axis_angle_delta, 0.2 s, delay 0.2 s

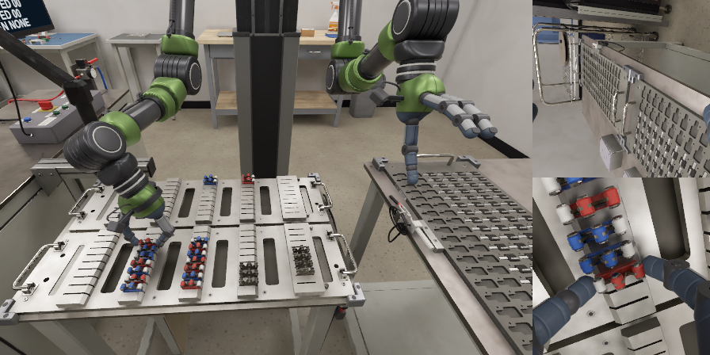R 592 -309 44, -1 -14 -99, -23 -96 14, 59, tips 0 -28 145, 12 24 150, -12 74 147. L 671 221 303, 88 0 -47, -47 0 -88, 126, tips 0 75 145, 12 -74 147, -12 -74 147. Base. Camera 987 -71 512, -79 6 -61, 6 100 2

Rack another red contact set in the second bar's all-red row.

right position: 0.0 0.1 2.9; gripper: 4.5; thumb: 0.0 0.2 0.0; index: 0.0 -0.3 -0.1; middle: 0.0 0.0 0.0
left position: 0.0 0.0 0.0; index: 0.0 0.0 0.0; middle: 0.0 0.0 0.0
base: 0.0 0.0 0.0
